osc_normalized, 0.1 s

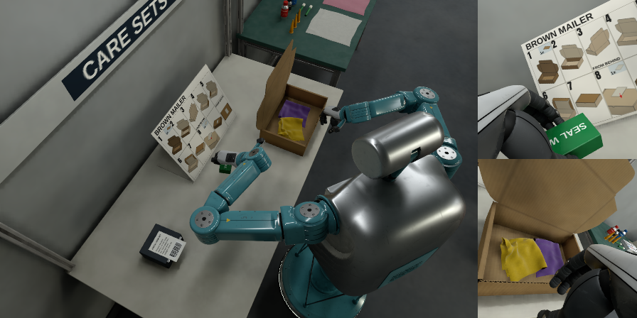R 464 -115 161, 0 0 -100, 100 0 0, 34, tips 15 22 124, 21 72 126, 4 72 125. L 485 338 146, 33 -4 -94, -54 -83 -15, 40, tips 15 -17 124, 22 -72 125, 4 -72 125. Base. Camera -130 563 1228, 48 -22 -85, -41 -91 0

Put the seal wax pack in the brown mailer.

[0.000, 0.000, 0.000, 0.000, 0.000, 0.000, 0.28, 0.000, 0.000, 0.000, 0.000, 0.000, 0.000, 0.000, 0.000, 0.000, 0.013, -0.171, 0.006, 0.003, 0.013, -0.127, 0.47, 0.000, 0.000, 0.000, 0.000, 0.000, 0.000, 0.000, 0.000, 0.000, 0.000, 0.000, 0.000]
